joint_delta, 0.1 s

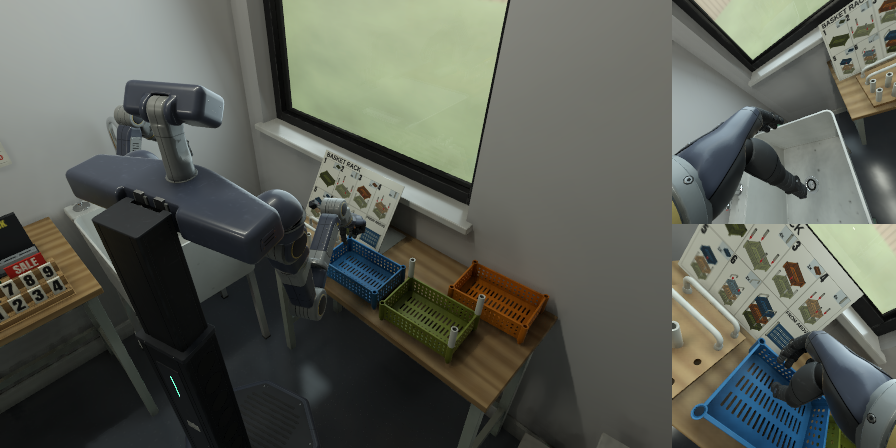R joints 1 18 -11 96 -6 -78 15, 533 -153 151, 0 1 -100, 100 -9 0, 31, tips 15 24 124, 24 70 125, 6 70 125, -10 40 66, -22 39 59. L joints 75 58 -26 107 61 -115 -5, 380 444 400, 0 0 -100, -100 0 0, 96, tips 15 12 123, 21 -106 124, 4 -106 125, -13 -107 122, -28 -104 102. Torso joints 650. Base. Camera -513 -695 1138, 68 39 -62, 48 -88 -3

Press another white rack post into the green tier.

R460514474468509522506499t499500500i500501500m500500500r500500500l500500500 B500500500
